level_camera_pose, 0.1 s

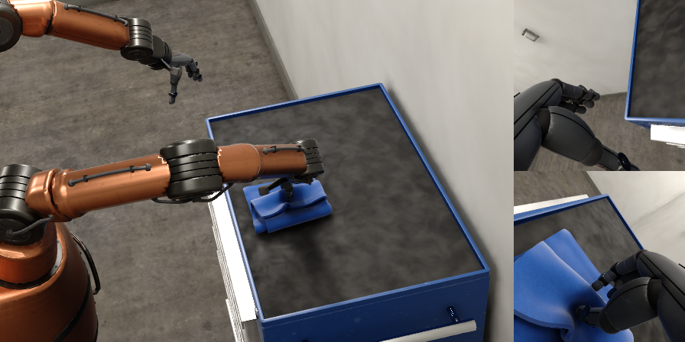R -59 1238 1385, -2 100 8, -28 -8 96, 13, tips 12 21 105, 12 58 105, 5 37 61, -8 34 55. L -274 1104 1612, 0 100 0, -55 0 -84, 81, tips 13 10 103, 18 -89 104, 3 -89 105, -11 -90 102. Camera 2238, -6 65 76, 100 10 0
R485810596498600508472492596013t500500500i500500500m500500500r500500500 L432776653500600500445500416081t500500500i500500500m500500500r500500500

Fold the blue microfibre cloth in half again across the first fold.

R485810597498599512472488595019t500495500i500504500m500500501
